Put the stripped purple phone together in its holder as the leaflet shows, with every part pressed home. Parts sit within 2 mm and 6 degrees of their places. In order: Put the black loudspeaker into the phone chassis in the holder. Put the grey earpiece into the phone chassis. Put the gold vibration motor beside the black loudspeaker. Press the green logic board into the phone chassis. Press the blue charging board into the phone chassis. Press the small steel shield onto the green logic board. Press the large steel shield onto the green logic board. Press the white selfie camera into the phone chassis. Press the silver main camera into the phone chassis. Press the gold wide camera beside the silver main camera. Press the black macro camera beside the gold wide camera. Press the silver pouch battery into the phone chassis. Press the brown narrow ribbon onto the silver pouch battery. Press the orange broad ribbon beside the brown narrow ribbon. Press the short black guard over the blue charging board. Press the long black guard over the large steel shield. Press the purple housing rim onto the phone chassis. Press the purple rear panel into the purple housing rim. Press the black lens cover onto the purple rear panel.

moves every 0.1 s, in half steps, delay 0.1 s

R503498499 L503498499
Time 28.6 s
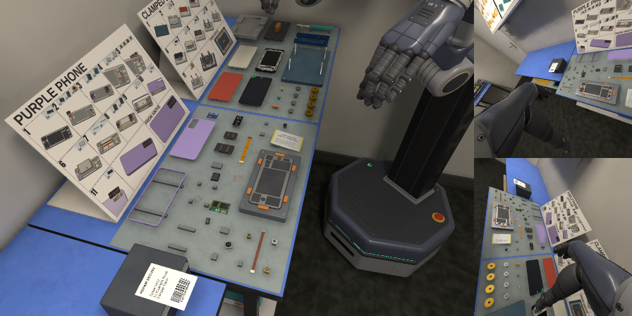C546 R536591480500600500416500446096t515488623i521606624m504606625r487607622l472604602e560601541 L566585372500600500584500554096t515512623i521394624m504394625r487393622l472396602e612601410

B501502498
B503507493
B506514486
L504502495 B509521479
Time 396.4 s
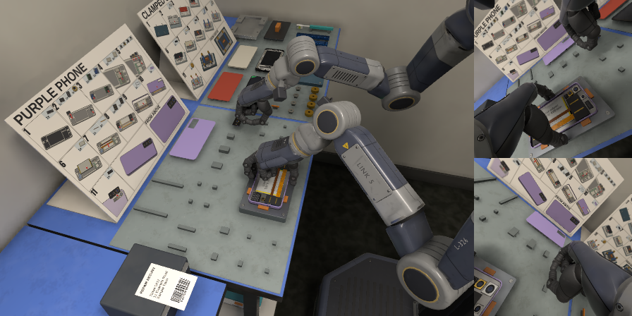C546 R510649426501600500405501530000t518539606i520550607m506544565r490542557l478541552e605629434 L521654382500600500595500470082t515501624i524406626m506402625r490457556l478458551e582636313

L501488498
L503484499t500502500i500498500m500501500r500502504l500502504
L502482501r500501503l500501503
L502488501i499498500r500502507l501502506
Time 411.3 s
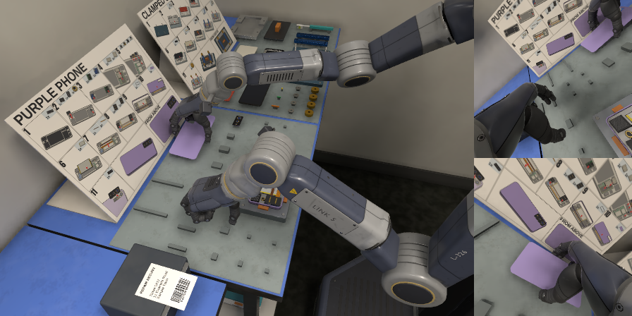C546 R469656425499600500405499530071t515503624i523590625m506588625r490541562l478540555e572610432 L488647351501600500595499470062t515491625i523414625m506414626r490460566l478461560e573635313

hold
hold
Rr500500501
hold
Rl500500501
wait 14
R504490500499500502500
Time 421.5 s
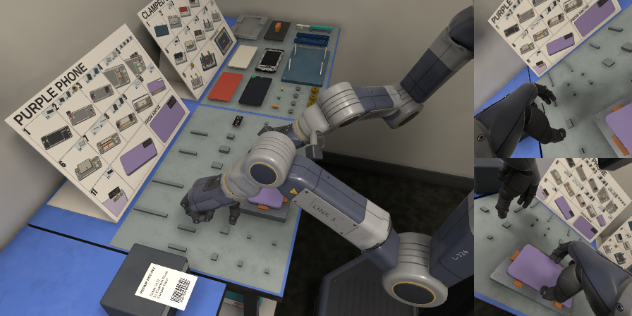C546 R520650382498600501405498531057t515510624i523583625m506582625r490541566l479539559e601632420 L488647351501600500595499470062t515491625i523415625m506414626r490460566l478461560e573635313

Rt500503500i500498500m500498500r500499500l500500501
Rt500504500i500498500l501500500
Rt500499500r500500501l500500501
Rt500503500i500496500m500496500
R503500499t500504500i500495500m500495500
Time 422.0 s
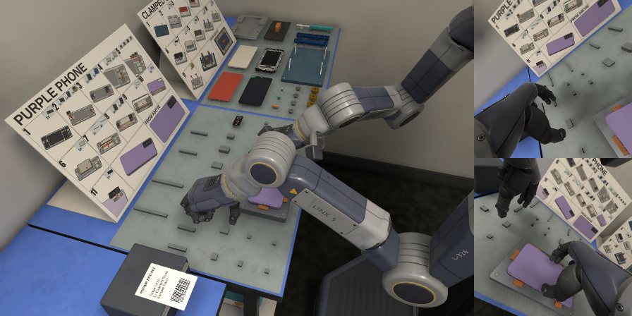C546 R520650382498600501405498531051t515514624i523580625m506581625r490540566l479539559e601632420 L488647351501600500595499470062t515491625i523415625m506414626r490460566l478461560e573635313

R503502499m500495500
Rt500501500i501500500m500499500
Rt500505500i500498500m500498500r500500498l501501498
Rt500500501i500500501m500499500r500500499l501500500
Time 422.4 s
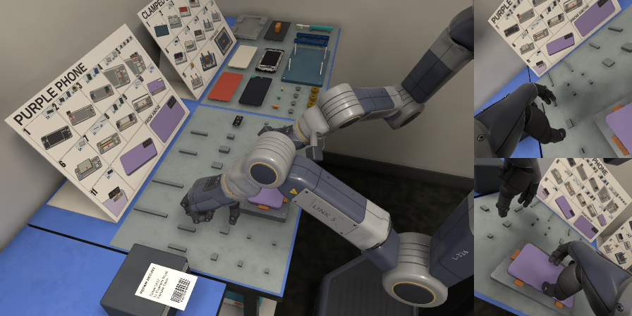C546 R520651382498600501405498531043t515518624i523576625m506576625r490540567l478539560e601632420 L488647351501600500595499470062t515491625i523414625m506414626r490460566l478461560e573635313

Rt500505500i500497500m500497500r500500498l500500499
R502500501t500506499i500496499m500496499r500500497l500500497
Rt500499500i500499500m500499500r500500501l500500501
Rm500501500
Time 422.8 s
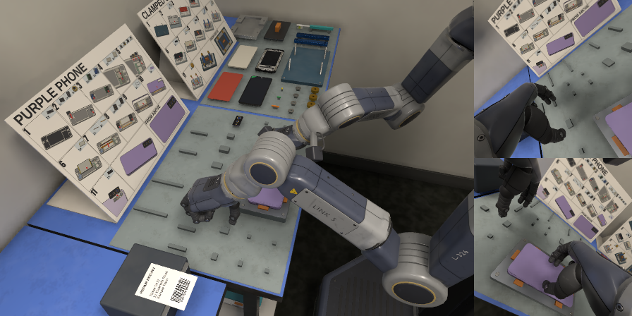C546 R520651382498600501405498531036t515522624i524573625m506573625r490540564l479539558e602632420 L488647351501600500595499470062t515491625i523414625m506414626r490460566l478461560e573634313

R503500499r500500502l500500502
R503502499500498500500t500496500i500501500
hold
R504500500
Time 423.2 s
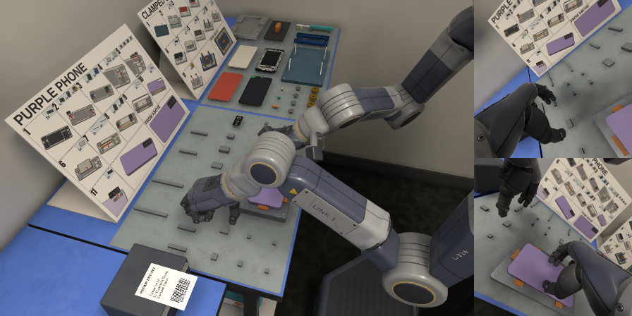C546 R520651382498600501405498530038t515521624i524574626m506574625r490540566l479539560e602632420 L488647351501600500595499470062t515491625i523415625m506414626r490460566l478461560e573634313

Rt500496501
R503500499
hold
R503500499t499498500
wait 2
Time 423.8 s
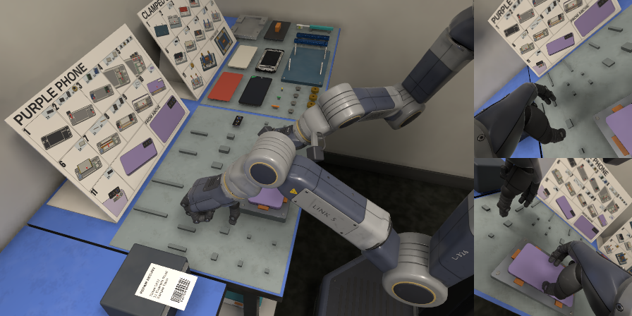C546 R521651382498600501405498530041t515519624i524574625m506574625r490540566l479539559e602632420 L488647351501600500595499470062t515491625i523415625m506414626r490460566l478461560e573635313

R503502499
R500506500499500497500
R500508500498498495500
R502508501t501499500
R503508499
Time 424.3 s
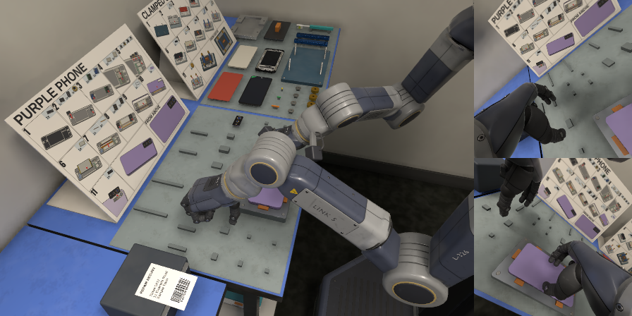C546 R520651382500600500404500530041t514518624i523574625m506574625r490540566l479539559e601632420 L488647351501600500595499470062t515491625i523415625m506414626r490460566l478461560e573634313

R503510499
hold
Rt501500501m500501501
Rt501501501
hold
Ri501501500
Rt501501500
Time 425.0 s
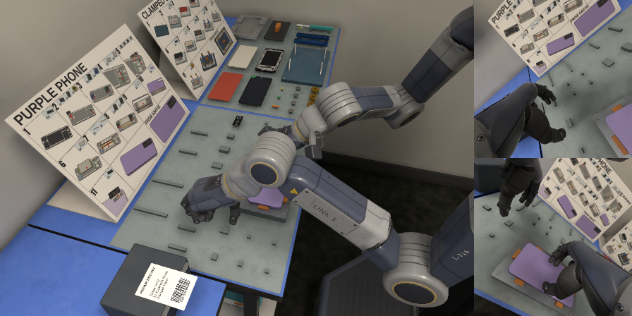C546 R520651382500600499404500529041t515518625i523574625m506574625r490540566l479539559e601632420 L488647351501600500595499470062t515491625i523414625m506414626r490460566l478461560e573634313

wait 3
Rt501502500m500502501
hold
Ri500500501
hold
R503502499i499500501
R504490501
R506478513500502500500
R509472533t500500499i500500499m500500499
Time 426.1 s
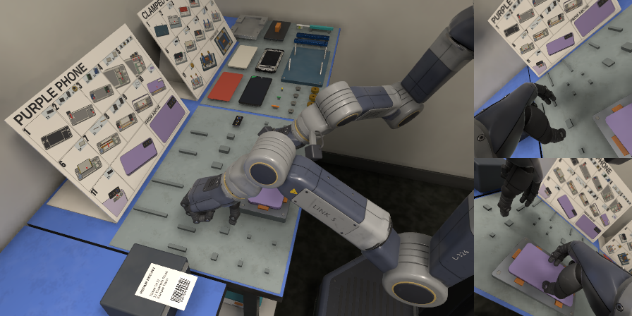C546 R521650382501600500404501529040t515520625i524575626m506575626r490540566l479539559e601632420 L488647351501600500595499470062t515491625i523414625m506414626r490460566l478461560e573635313

R510480548502502501500m500499499
R510490553t500499500
R508494552
R507496551
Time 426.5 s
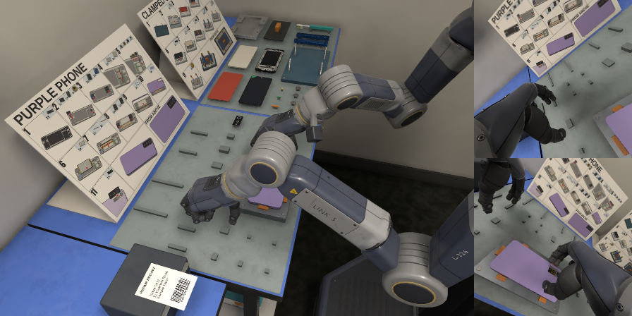C546 R522646391500600500405500531040t515520624i523574625m506575625r490540566l479539559e605633421 L488647351501600500595499470062t515491625i523414625m506414626r490460566l478461560e573635313

R504496548
R504498542
R504500529
hold
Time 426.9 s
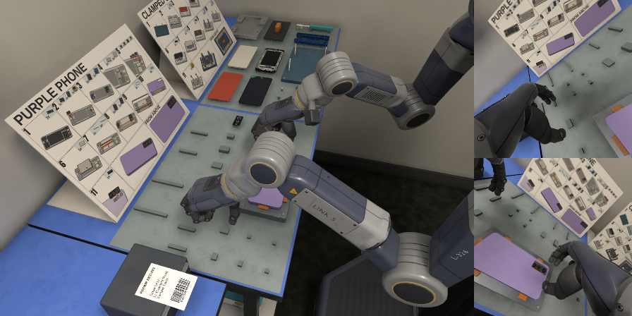C546 R523646402500600500405500530041t515519625i523575625m506575625r490540566l479539559e610634421 L488647351501600500595499470062t515491625i523414625m506414626r490460566l478461560e573634313

hold
hold
Rt500499500i500501500m500499500
Rt500493501i499509502m499491496
Rt500485502i496516502m499476479
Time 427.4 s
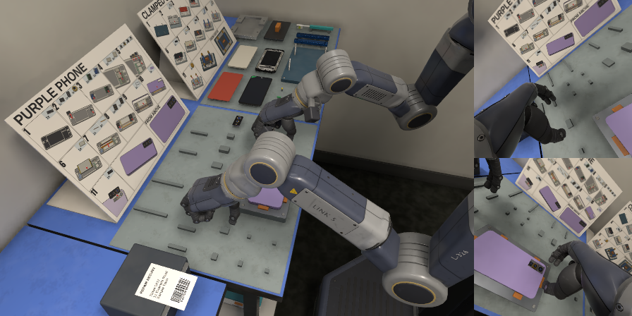C546 R523646404500600500405500531041t515519625i523575625m506575625r490540566l479539559e610634421 L488647351501600500595499470062t515491625i523415625m506414626r490460566l478461560e573634313

Rt500475500i495523500m500470459
Rt500477498i494519498m500480460
Rt500484497i495511497
Ri497507498m501498491
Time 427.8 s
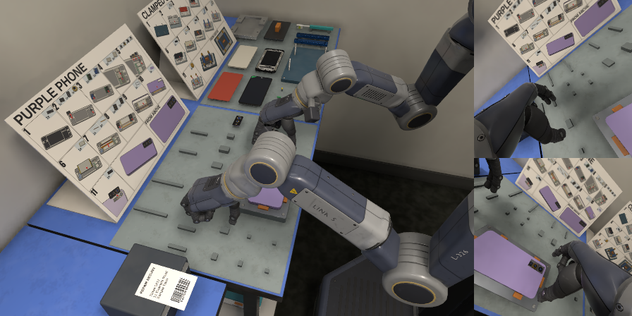C546 R523646404500600500405500531061t515495625i518599626m505544587r490540566l479539559e610634421 L488647351501600500595499470062t515491625i523415625m506414626r490460566l478461560e573634313

Rm501500495
Rm500501496
R499500508t500504501i500496501m500501497
R494500521t500506501
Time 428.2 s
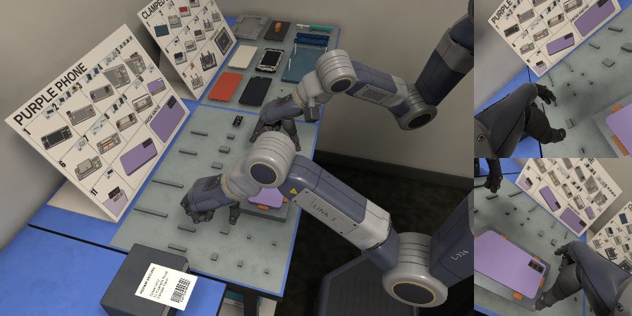C546 R523646404500600500405500531070t515488623i516604624m506543576r490540566l479539559e610634421 L488647351501600500595499470062t515491625i523415625m506414626r490460566l478461560e573634313

R490500533t500513501i500489500
R485502539t500504501i500501500m500500499
R482502542497500501500t500506501i500498500m500500497r500500497l500500498e494494521
R481502546t500505500i500499499m500500499r500500501l501500500
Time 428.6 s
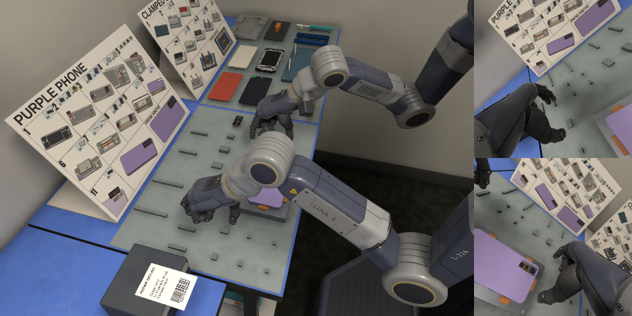C546 R520646410501600500405500531055t515499625i516593626m506544574r490540566l479539559e610634423 L488647351501600500595499470062t515491625i523414625m506414626r490460566l478461560e573635313

R480502548t500508496i500492496m500500501r500500501l500500501
R478502549t499508492i499493493
R473504550t500509485i500489484
R471508551t501509485i501489485
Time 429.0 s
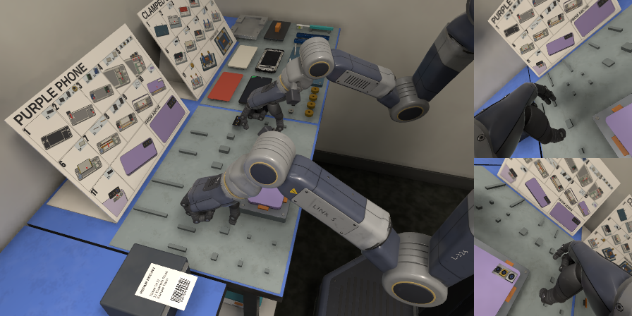C546 R515647421500600499405501530044t515507622i515587623m506544574r490540566l479539560e608632427 L488647351501600500595499470062t515491625i523415625m506414626r490460566l478461560e573635313

R469510550t501511489i501490489
R469512550t501512495i501490496
R472514547t501510498i501494499
R475514544t500500499m500500499r500500499l501500499
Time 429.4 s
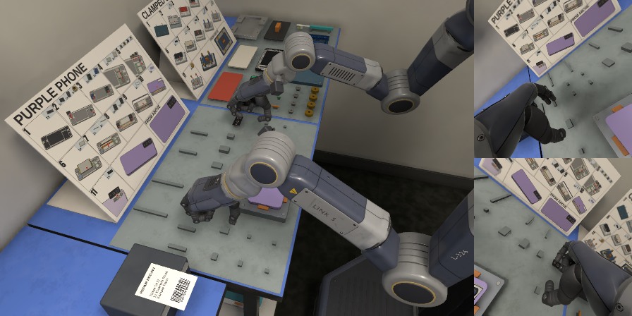C546 R508650432500600499405501530024t516520607i516574608m506544574r490540566l478539560e604630432 L488647351501600500595499470062t515491625i523415625m506414626r490460566l478461560e573635313

R477514538t500498500i500497500m500499500r501500500l501500500
R482516532t500499500m500499500r501500500
R486520527t500502500m500500501r500500501
R488526521t500501500i500499500m500501500r499500500
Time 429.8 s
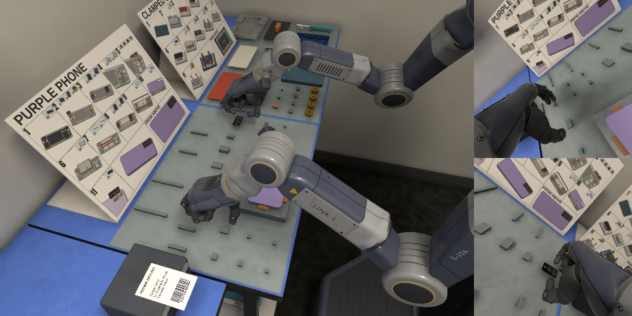C546 R502653441500600499405501530019t517522606i517569608m506543574r491540566l479539560e601627435 L488647351501600499595499470062t515491625i523415625m506414626r490460566l478461560e573635313

R493520512t500503499i500497499m500501498r499500498l500500498
R499508504t500501500i500499500m500500499r500500499l500500499
Rt500503499i500497499m500500499r500500499l500500499
Rt501501501i500502501m500500501r500500501l500500501
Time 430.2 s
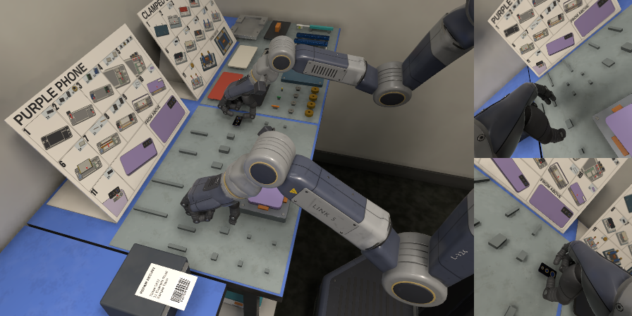C546 R500658444500600499405501531015t517525606i517567607m506544573r490540565l479539559e601627436 L488647351501600499595499470062t515491625i523414625m506414626r490460566l478461560e573635313

hold
R501500498
R501504496502500501500
R501506496501500503500
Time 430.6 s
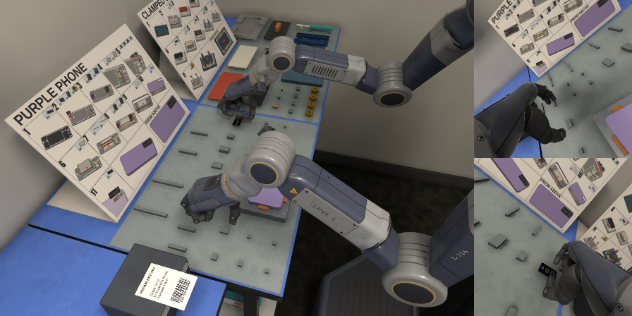C546 R500658444500600499405500531015t518526607i517568608m506544574r490540566l479539560e601627435 L488647351501600499595499470062t515491625i523414625m506414626r490460566l478461560e573635313

R503506497501500503500
R503508497503500503500
R501508496
R501506496501500503500
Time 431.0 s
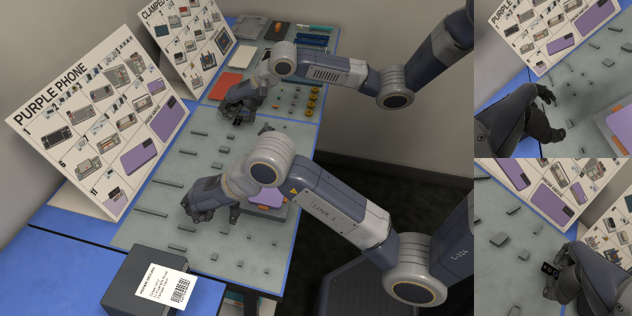C546 R500660444498600501405498531015t518526607i517568608m506544574r490540566l479539560e602628434 L488647351501600499595499470062t515491625i523415625m506414626r490460566l478461560e573635313

R501506496501500503500
R503504499
R503502499
hold
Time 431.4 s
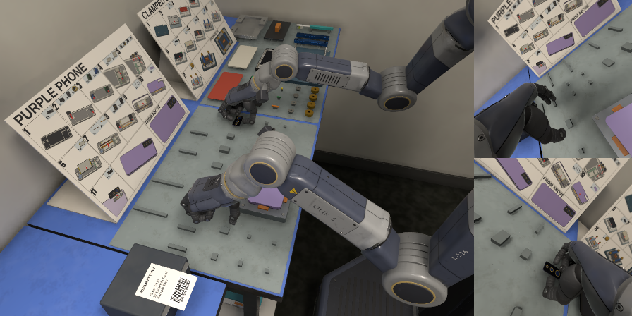C546 R500661443497600501405496531015t518526607i517568608m506544574r490540566l479539560e603629433 L488647351501600499595499470062t515491625i523415625m506414626r490460566l478461560e573635313

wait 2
R500498500t500505500i500495500
hold
R502496501i501494500
Ri501494500
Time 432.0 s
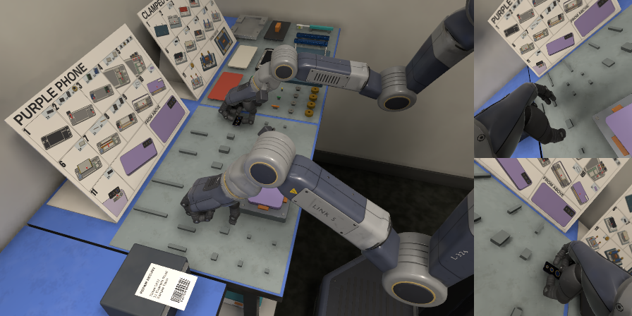C546 R500661443497600501405496531010t518529607i517565608m506544574r490540566l479539560e603629433 L488647351501600499595499470062t515491625i523414625m506414626r490460566l478461560e573635313

Ri501494500
Rt500498499i500498499
Rt500501498i500498497m500500497r500501498l500500498
Rr500500497
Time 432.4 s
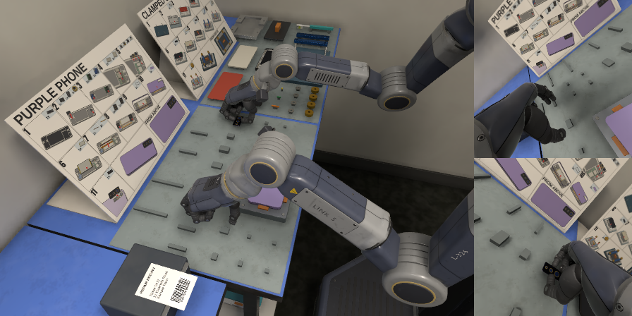C546 R500661444497600501405496531008t518529607i518561609m506544574r490540566l479539560e603629433 L488647351501600500595499470062t515491625i523415625m506414626r490460566l478461560e573635313

Rt500505499i500496499m500500497l501500497
Rm500500497r500500497
Rt500503499i501495499m500500497r500500497l500500498
R501496498m500500497l500500498
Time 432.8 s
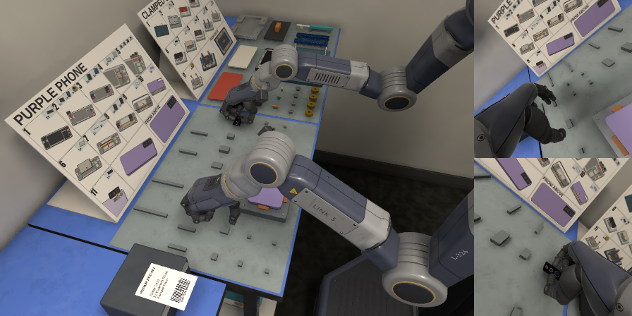C546 R500661443497600501405496531008t518530607i518562609m506544570r490540563l479539557e603629433 L488647351501600499595499470062t515491625i523414625m506414626r490460566l478461560e573635313

R501492498m500500497r500501498l500501498
R501486498
R501480496
R506476489e498496510
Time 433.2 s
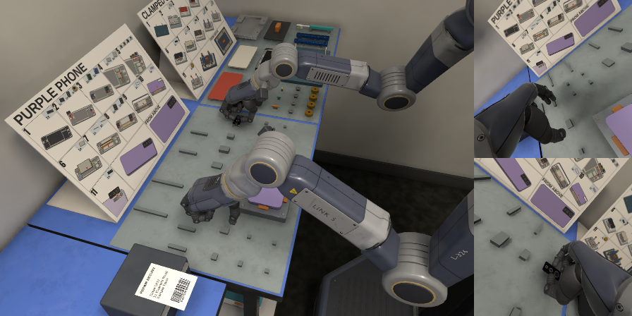C546 R500660443497600501405497531007t518530607i518562609m506544566r490541560l479540554e603629434 L488647351501600499595499470062t515491625i523415625m506414626r490460566l478461560e573635313

R511476483
R513476477
R513480471
R516484463500498500500
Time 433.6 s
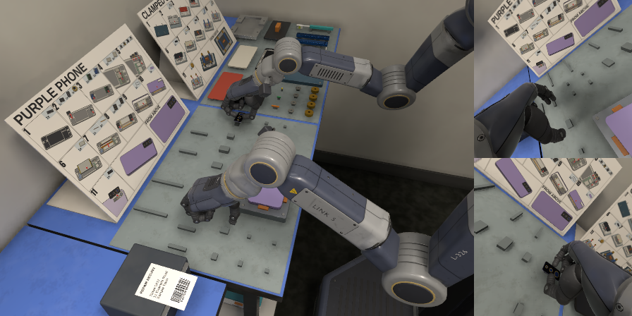C546 R502654440496600501405496531007t518530607i518562609m506544566r490541560l479540554e603629434 L488647351501600499595499470062t515491625i523414625m506414626r490460566l478461560e573635313

R516488457
R519488454500498500500
R521490448498498499500
R523492444
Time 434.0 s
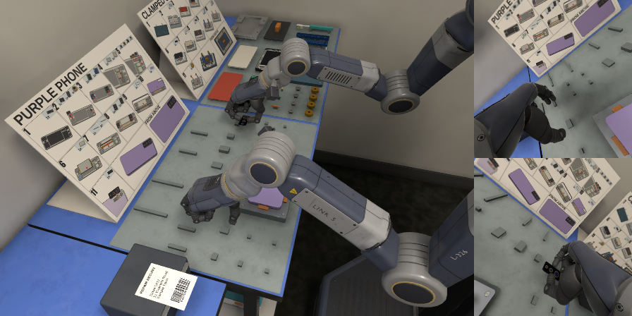C546 R505652431496600501405496529007t518530607i518562609m506544566r490541560l479540554e605630431 L488647351501600499595499470062t515491625i523414625m506414626r490460566l478461560e573635313

R526496441500498500500
R523496443
R522498446
R523500449
